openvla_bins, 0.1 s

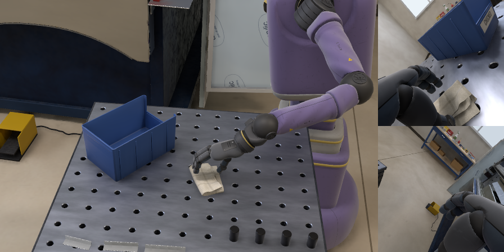R 111 -538 1824, -2 80 61, -98 -13 13, 83, tips 17 -11 104, 26 92 107, 7 92 107. L 69 121 1468, -23 78 58, 96 7 28, 56, tips 17 -20 106, 26 -92 106, 7 -92 106. Camera 1815, 2 -80 -60

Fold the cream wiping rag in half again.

128 128 128 128 128 128 255 128 128 128 128 128 128 128 128 128 122 124 131 129 133 121 203 128 137 128 128 132 128 128 132 128
